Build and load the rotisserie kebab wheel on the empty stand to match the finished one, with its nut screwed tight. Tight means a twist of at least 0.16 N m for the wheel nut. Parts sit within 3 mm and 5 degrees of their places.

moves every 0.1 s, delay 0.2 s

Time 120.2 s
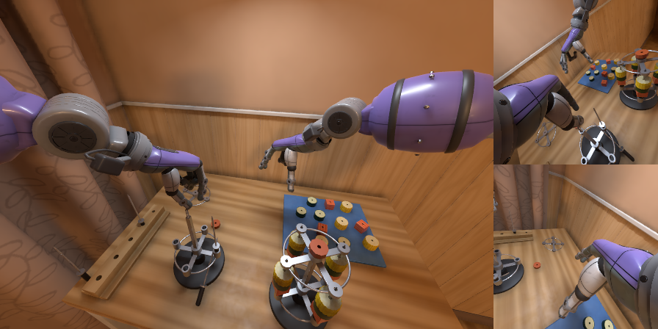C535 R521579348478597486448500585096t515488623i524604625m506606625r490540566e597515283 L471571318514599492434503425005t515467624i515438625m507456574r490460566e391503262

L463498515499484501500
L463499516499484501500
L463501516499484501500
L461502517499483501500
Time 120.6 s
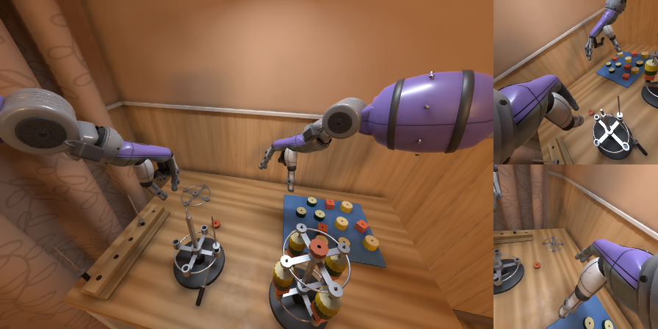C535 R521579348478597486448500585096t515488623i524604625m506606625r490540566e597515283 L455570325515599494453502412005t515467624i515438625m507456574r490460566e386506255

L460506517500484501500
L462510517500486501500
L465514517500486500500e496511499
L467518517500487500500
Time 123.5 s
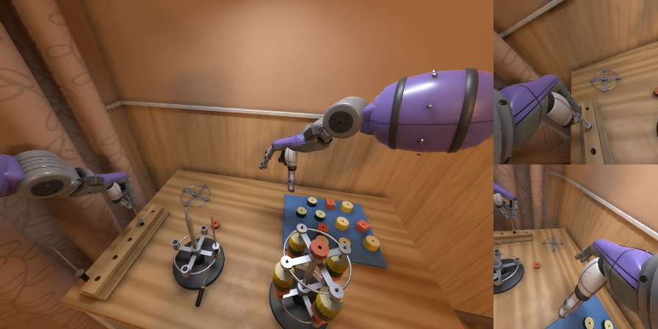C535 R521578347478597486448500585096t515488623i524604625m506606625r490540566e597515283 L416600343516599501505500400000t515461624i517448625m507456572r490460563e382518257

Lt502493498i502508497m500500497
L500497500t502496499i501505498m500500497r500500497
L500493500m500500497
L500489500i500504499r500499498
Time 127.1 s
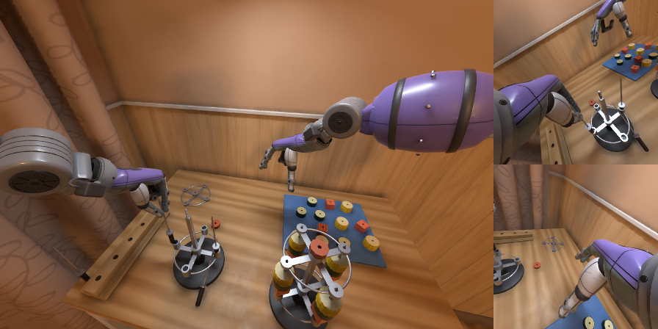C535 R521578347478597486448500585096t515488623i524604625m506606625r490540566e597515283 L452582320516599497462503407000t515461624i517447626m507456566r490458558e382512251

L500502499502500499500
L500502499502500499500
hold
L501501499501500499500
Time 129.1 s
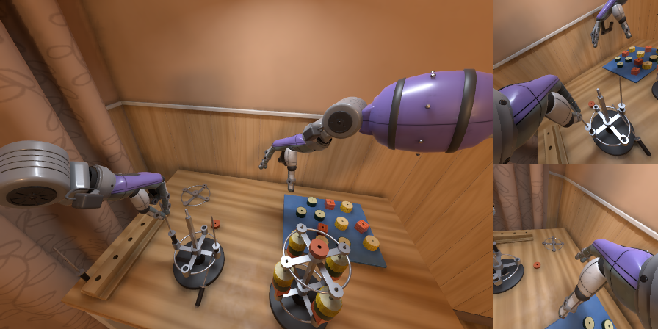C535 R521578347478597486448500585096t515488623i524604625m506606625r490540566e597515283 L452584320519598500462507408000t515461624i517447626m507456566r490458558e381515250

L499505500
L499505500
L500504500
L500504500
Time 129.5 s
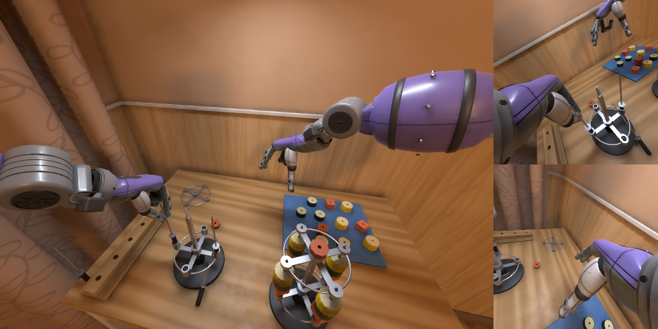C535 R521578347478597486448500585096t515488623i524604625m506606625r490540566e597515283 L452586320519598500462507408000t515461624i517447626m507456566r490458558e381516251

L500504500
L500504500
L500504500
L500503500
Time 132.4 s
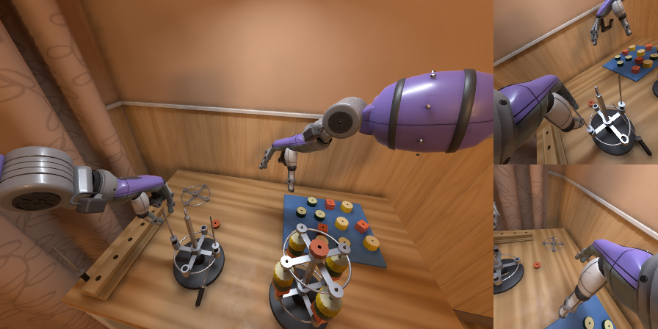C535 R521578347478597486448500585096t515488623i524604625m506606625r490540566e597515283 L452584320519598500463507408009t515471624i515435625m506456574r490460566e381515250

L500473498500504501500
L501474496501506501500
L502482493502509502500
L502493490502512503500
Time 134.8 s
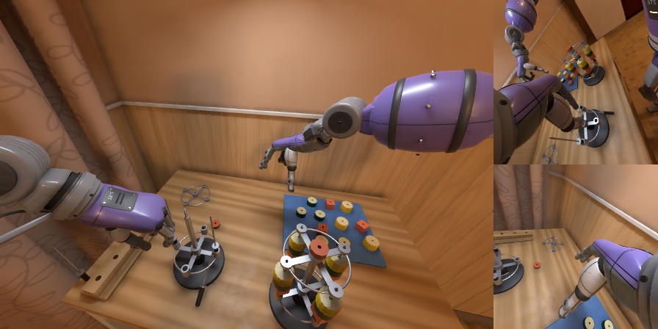C535 R521578347478597486448500585096t515488623i524604625m506606625r490540566e597515283 L459581297500599514401502487010t515471624i515435625m506456574r490460566e378519245

L511524496505512500500
L512524495506512500500
L512524494506512500500
L512525494505513500500
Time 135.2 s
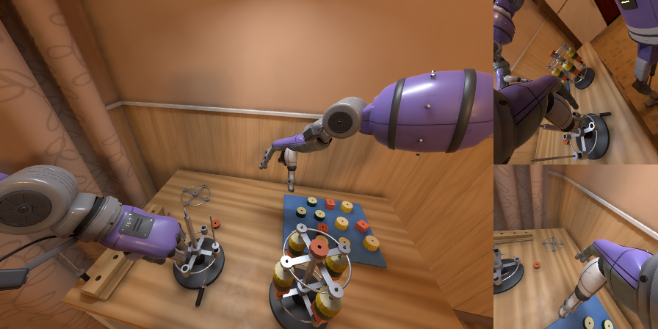C535 R521578348478597486448500585096t515488623i524604625m506606625r490540566e597515283 L465592295503597522400501506010t515471624i515435625m506456574r490460566e381517253

L511527496505512500500
L510528498504511500500
L509531499503508500500
L506530501502504499500e511511522
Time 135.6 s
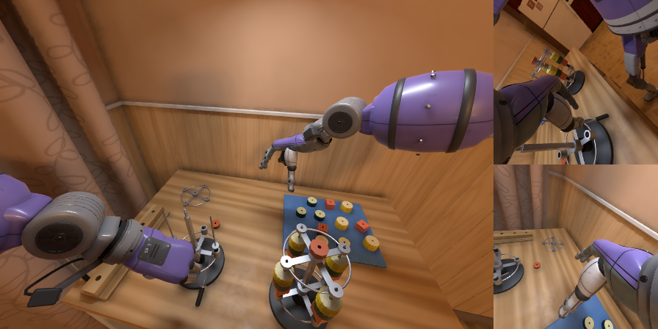C535 R521578347478597486448500585096t515488623i524604625m506606625r490540566e597515283 L470604293507596528403500524010t515471624i515435625m506456574r490460566e386518264

L503527503501502499500e508513517
L502524503e509511515
L502520503e508509512
L501516504e506508509
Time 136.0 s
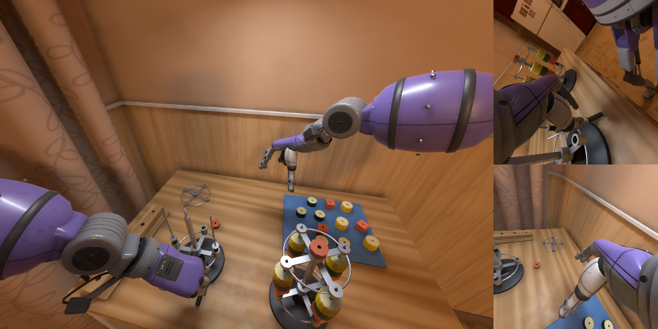C535 R521579347478597486448500585096t515488623i524604625m506606625r490540566e597515283 L472616294509595529404500528010t515471624i515435625m506456574r490460566e390523273

L500513502
L500507501
L500503501
hold
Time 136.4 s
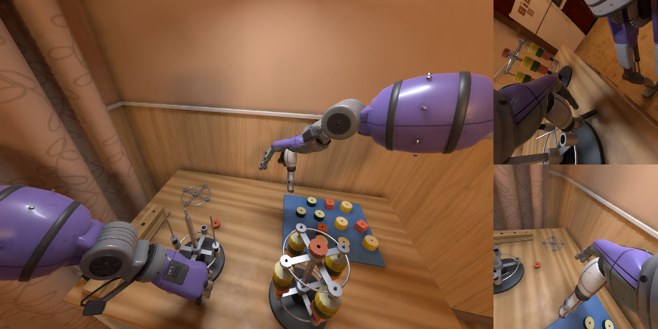C535 R521579348478597486448500585096t515488623i524604625m506606625r490540566e597515284 L472622296509595530404500528010t515471624i515435625m506456574r490460566e392526276

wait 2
L500500500
L500502500
L500504500
L500505501
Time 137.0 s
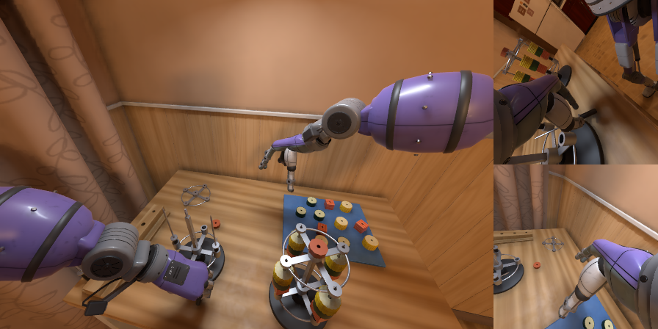C535 R521579348478597486448500585096t515488623i524604625m506606625r490540566e597515284 L472623296509595530404500528010t515471624i515435625m506456574r490460566e393527276

L500506502
L500506502
L501505502500499500500
L501505501
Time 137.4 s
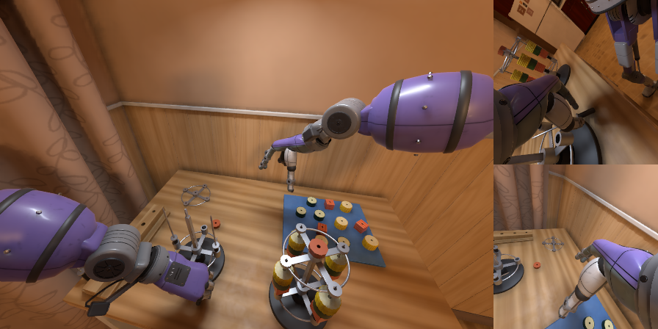C535 R521579348478597486448500585096t515488623i524604625m506606625r490540566e597515284 L472625296509595530404500528010t515471624i515435625m506456574r490460566e393528277

L500505500e501503502
L500504501e503500504
Le502500503
hold
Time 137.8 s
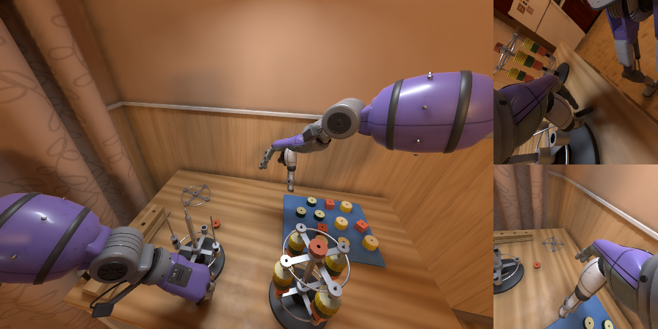C535 R521579348478597486448500585096t515488623i524604625m506606625r490540566e597515284 L472627297509595530404500527010t515471624i515435625m506456574r490460566e394530278

L500500500
hold
hold
L500501500e500501500
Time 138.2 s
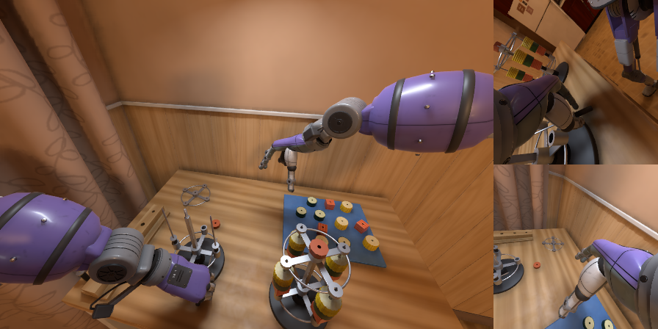C535 R521579348478597486448500585096t515488623i524604625m506606625r490540566e597515283 L472627296509595530404500527010t515471624i515435625m506456574r490460566e394530278

L499503499e499503499
L499504498e499503499
Le500502500
Le500500500
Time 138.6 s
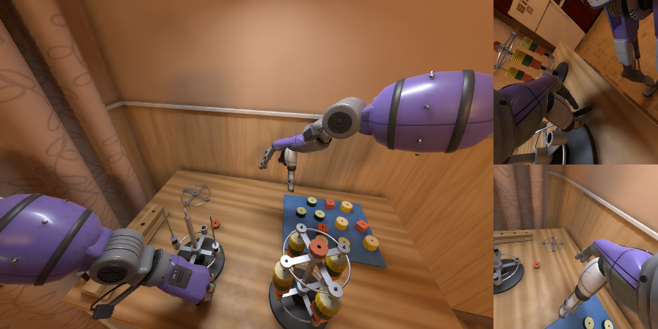C535 R521579348478597486448500585096t515488623i524604625m506606625r490540566e597515283 L472628296509595530404500527010t515471624i515435625m506456574r490460566e394531278

Le500500500
Le500499500
hold
hold
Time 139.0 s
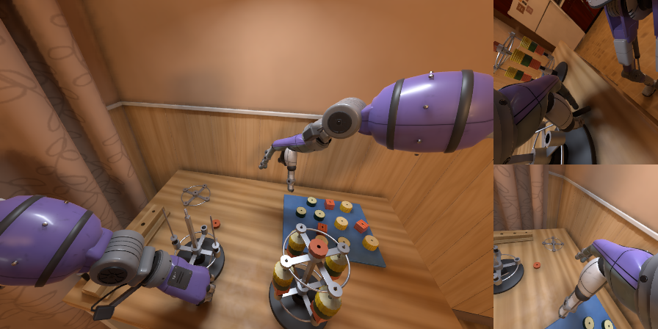C535 R521579348478597486448500585096t515488623i524604625m506606625r490540566e597515284 L472629296509595530404500527010t515471624i515435625m506456574r490460566e394531279

Lt500496500i500505500
hold
Lt500496500i501506500
Lt500497500i501505500
Lt500497500
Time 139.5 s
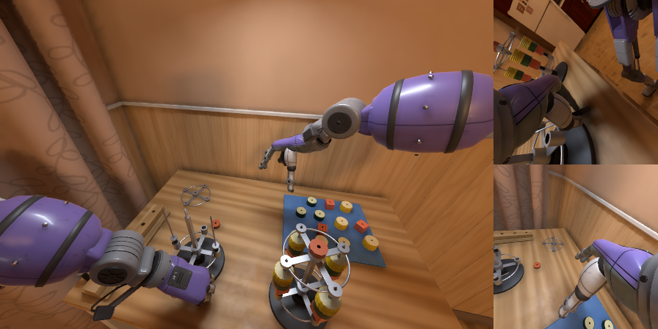C535 R521579348478597486448500585096t515488623i524604625m506606625r490540566e597515284 L472628296509595530404500527003t515467624i516440626m506456574r490460566e394531279

Lt500501500i500502499
Lt500495499i500507498m500500499r500500499
Lt501489497i502511496m500500497r500500497
Lt501485495i502513495
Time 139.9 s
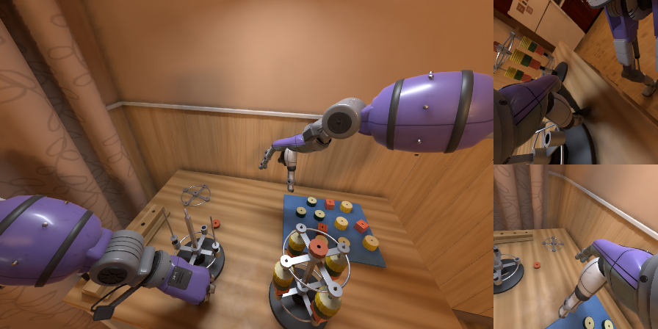C535 R521579348478597486448500585096t515488623i524604625m506606625r490540566e597515284 L472628296509595530404500527002t515467624i516443625m506456574r490460566e394531279

Lm500500497r500500497
Lt501485495i502513495m500500497r500500497
Lm500500497
Lm500500497r500500497
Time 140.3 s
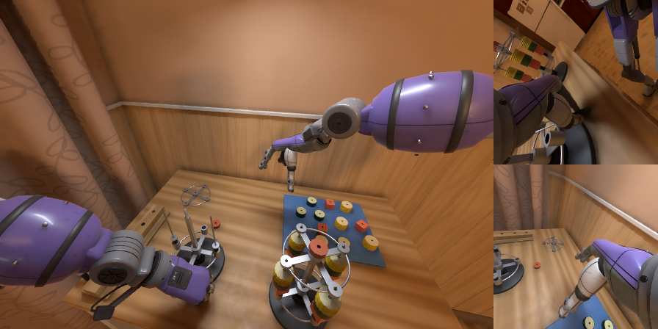C535 R521579348478597486448500585096t515488623i524604625m506606625r490540566e597515284 L472629296509595530404500527000t515465624i516444625m506456570r490460562e394531279

hold
Lm500500497r500499497
L500499499
L500499499499500501500m500500497r500499498
L499499497498500501500e505492505
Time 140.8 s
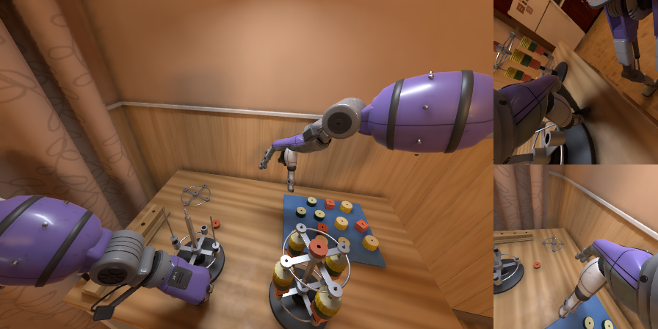C535 R521579348478597486448500585096t515488623i524604625m506606625r490540566e597515284 L472628296509595530404500527000t515465624i516444625m506456566r490459558e394531278

L499499496498500501500e506491506
L500499495497500500500m500499498r500499499e506491505
L500500494497500500500e508491506
L499500495498500501500
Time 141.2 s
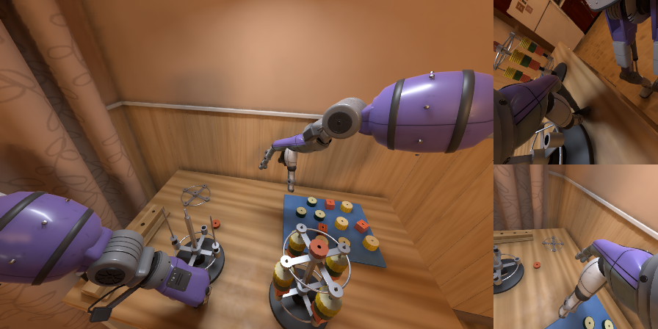C535 R521579348478597486448500585096t515488623i524604625m506606625r490540566e597515283 L472628294508596526404500527000t515465624i516444625m506456564r490458556e396527280

L499501495497500501500
L498501495497500501500
L498500496498500501500
L498500495498500501500
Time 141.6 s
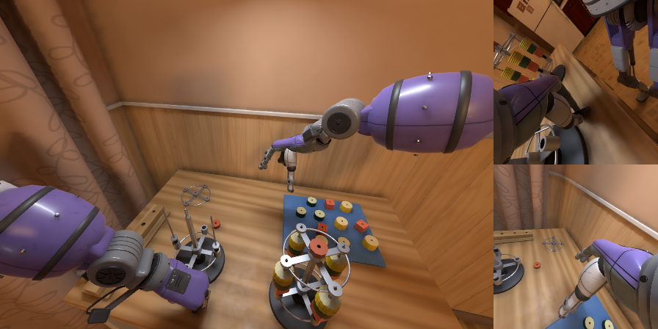C535 R521579348478597486448500585096t515488623i524604625m506606625r490540566e597515284 L471628292506597523404500527001t515465624i516444625m506455563r490457556e400523284

L498500495498500501500
L499501494498500501500
L499500494498500501500e503497502
L498500495498500500500e506494504
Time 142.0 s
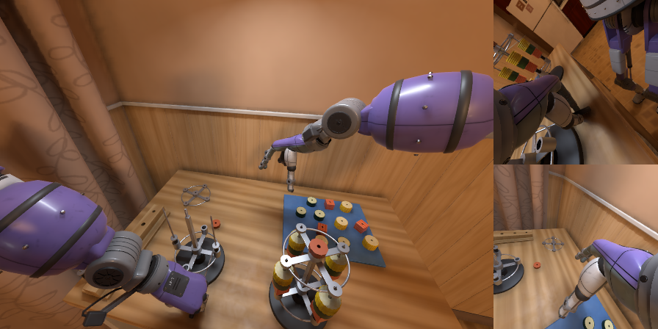C535 R521579348478597486448500585096t515488623i524604625m506606625r490540566e597515284 L471629290505598520404499527001t515465624i516444625m506455563r490457556e402521285

L498500496498500500500
L499501495498500501500
L499500495498500501500
L499500494497500501500
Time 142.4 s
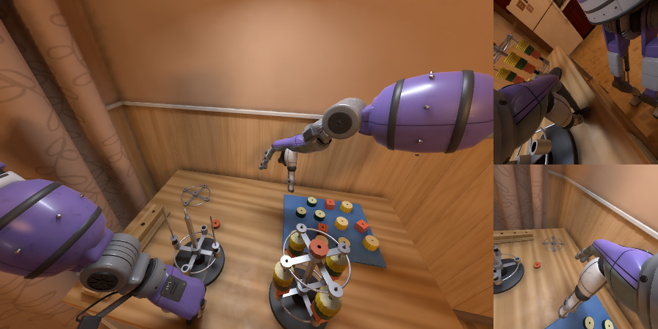C535 R521579348478597486448500585096t515488623i524604625m506606625r490540566e597515283 L470628287504598517404500527001t515465624i516444625m506455563r490457556e404519286

L499500495
L499500495498500501500e505497502
L499500495497500500500e508495504
L499499496495500501500e510494505
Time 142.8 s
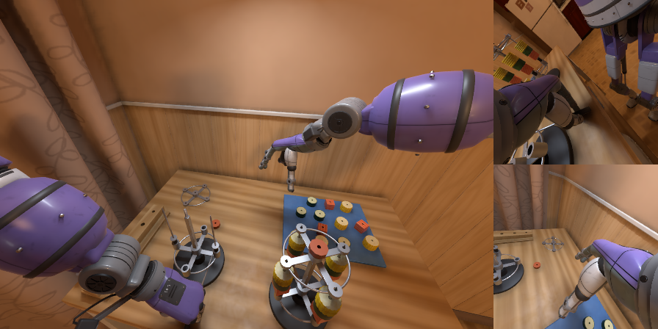C535 R521579348478597486448500585096t515488623i524604625m506606625r490540566e597515283 L469628285503599513404499527001t515465624i516444625m506455563r490457556e407517287

L499500496493501502500e509496505
L500498497494503502500e506497503
L499498497495504502500e503499502
L499499497496505501500e501501501
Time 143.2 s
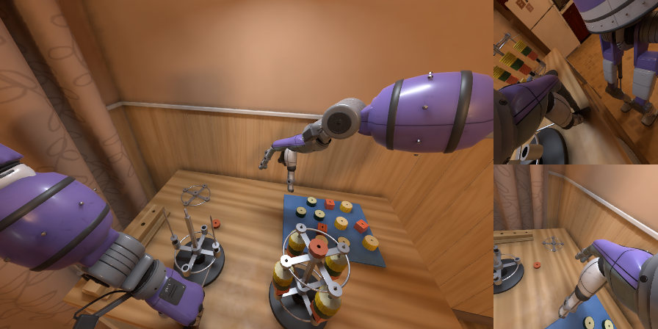C535 R521579348478597486448500585096t515488623i524604625m506606625r490540566e597515284 L469628283502600506404500528001t515465624i516444625m506455563r490457556e410516289

L498499498496506502500e500502501
L499499498497507502500e501501501
L499501498498507501500e502502502
L499498498498507501500e502500501
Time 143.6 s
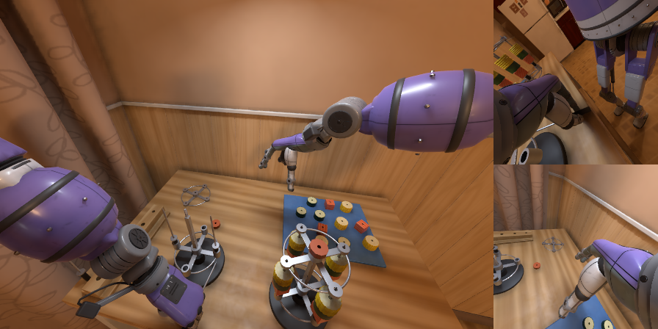C535 R521579348478597486448501585096t515488623i524604625m506606625r490540566e597515284 L468628281499600500407499538001t515465624i516444625m506455563r490457556e411516290

L499499497498507501500e502502502
L500500499499507501500e502502502
L500499499499508501500e501502501
L500499498498507501500e501503501
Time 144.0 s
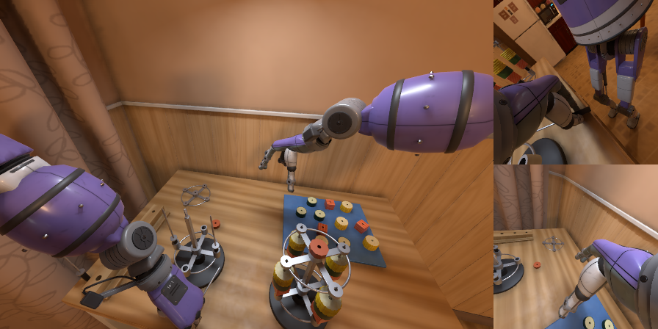C535 R521579348478597486448500585096t515488623i524604625m506606625r490540566e597515283 L468627281498600498412499548001t515465624i516444625m506455563r490457556e411516290

L499501498498506501500e501504502
L499500499499506501500e501503502
L499500500499505500500
L500499500499504500500t503485495
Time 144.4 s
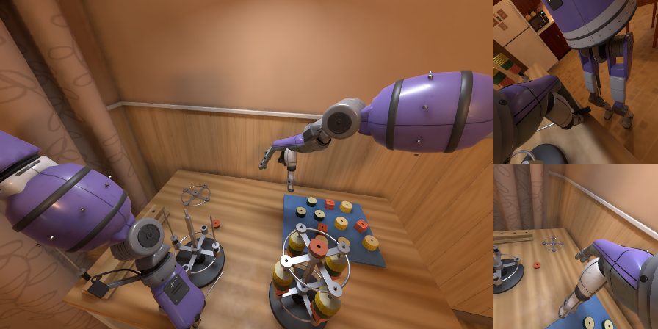C535 R521579348478597486448500585096t515488623i524604625m506606625r490540566e597515284 L467628280496600496417499556001t515465624i516444625m506455563r490457556e412518291

L500499499499503500500e500502500
L500500499500503500500e498503499
Le498503499
hold
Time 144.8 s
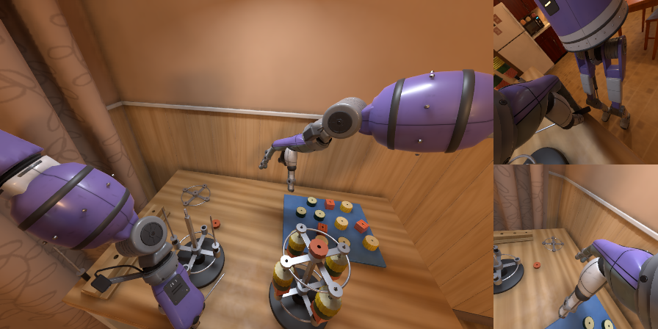C535 R521579348478597486448500585096t515488623i524604625m506606625r490540566e597515283 L467627280496600495421500561001t516465624i516444625m506455563r490457556e411519291

hold
hold
L500499500e496501498
L500498500502500499500e493501496
L500497500504500498500e490500494
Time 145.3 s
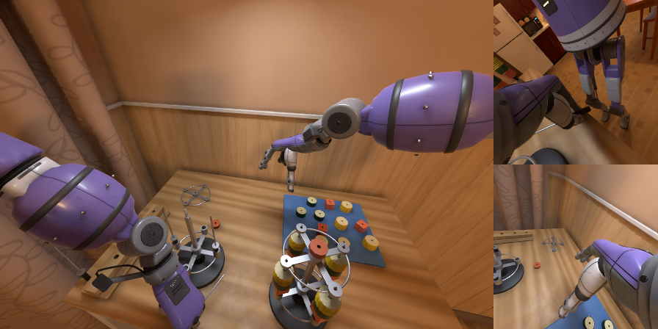C535 R521579348478597486448500585096t515488623i524604625m506606625r490540566e597515284 L467627280496600495421499561001t516465624i516444625m506455563r490457556e410520291

L500497500505499497500
L500496500506499496500
L499495500507499495500
L499495500508498494500
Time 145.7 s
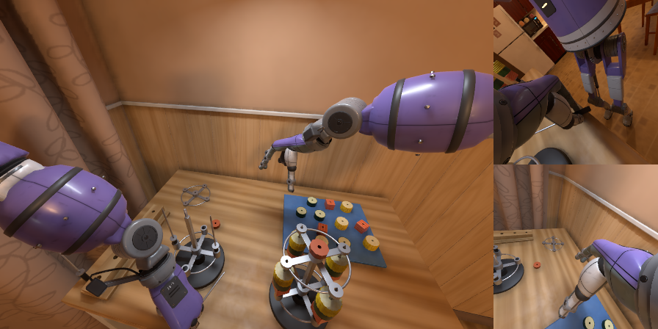C535 R521579347478597486448500585096t515488623i524604625m506606625r490540566e597515283 L467626280499600501420499560001t516465624i516444625m506455563r490457556e406519287

L499495500509498493500
L499495500510498493500
L499494500510498494500
L499494500510498494500
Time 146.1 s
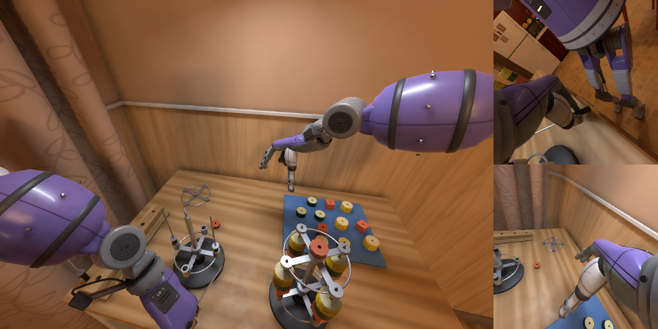C535 R521579348478597486448500585096t515488623i524604625m506606625r490540566e597515283 L467623280509599514419499558001t516465624i516444625m506455563r490457556e399518281

L499494500510498493500
L499494500509499493500
L499494500509499493500
L499495501510498494500
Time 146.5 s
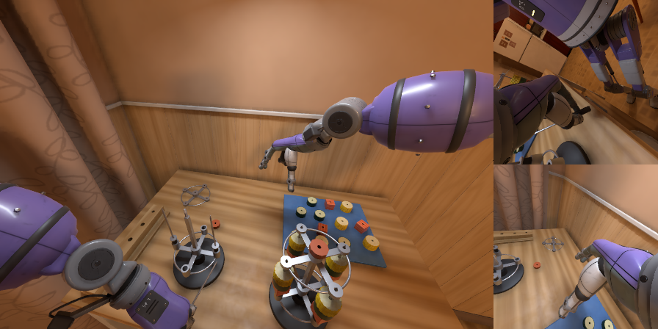C535 R521579348478597486448500585096t515488623i524604625m506606625r490540566e597515283 L467621281518594529417498555001t516465624i516444625m506455563r490457556e392519273

L499495501510498494500
L499494502510498493500
L499494501510498493500
L499494502510498494500
